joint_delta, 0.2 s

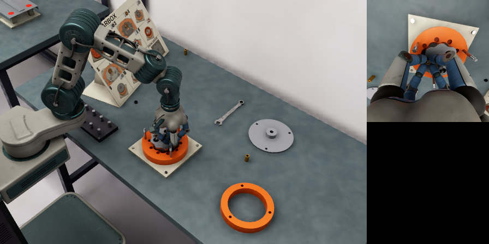R joints 19 41 16 112 0 53 -112, 399 -358 938, 0 0 -100, 60 80 0, 14, tips 0 -17 157, 17 0 157, 0 17 157, -16 0 157. Torso joints 591. Base. Camera -260 -983 1966, 52 45 -72, 66 -75 0

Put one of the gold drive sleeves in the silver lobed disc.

R500500500500500500500501t500499500i501500500m500501500r499500500 B500500500
